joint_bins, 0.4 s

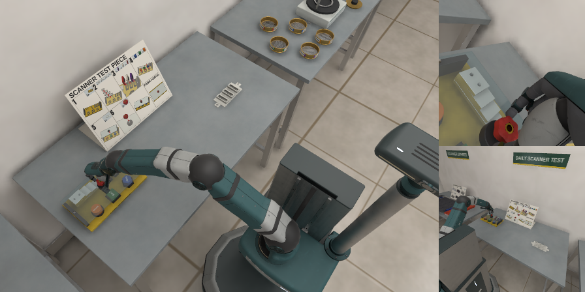R joints 75 44 80 19 0, 259 -662 100, 0 0 -100, 27 -96 0, 22, tips 13 21 124, 17 72 125, 6 44 69. Torso joints 572. Base. Camera 479 13 1301, -45 -29 -85, -61 79 5

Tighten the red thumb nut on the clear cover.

128 128 128 128 128 22 119 137 128 137 120 127 128 128 129 128 128 128 128
